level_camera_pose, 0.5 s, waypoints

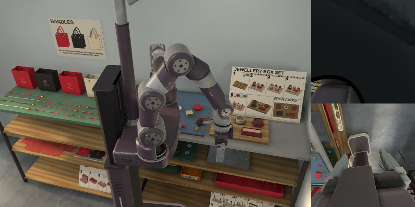R 219 871 893, 0 100 0, -15 0 -99, 94. L -47 1092 1773, 0 100 0, 100 0 -4, 46. Base. Camera 1122, -3 57 82, 100 6 0
R555718473500600500485500401094 L488773693500600500600500496046 B500500500

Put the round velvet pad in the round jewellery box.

L489760693500600500600500496043
